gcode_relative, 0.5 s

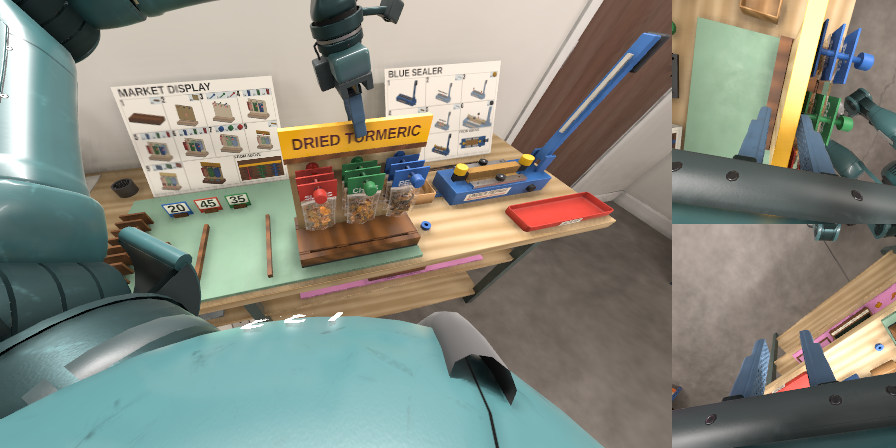R 357 -346 332, 0 0 -100, -18 98 0, 34. L 479 166 289, 17 -21 -96, -79 -61 0, 28. Base. Head 25 49. Camera 100 33 477, 59 27 -76, 42 -91 0

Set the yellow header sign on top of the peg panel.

T2 G91 G1 X6.8 Y4.9 Z-0.8 A0.0 B0.0 C0.0 S28.3
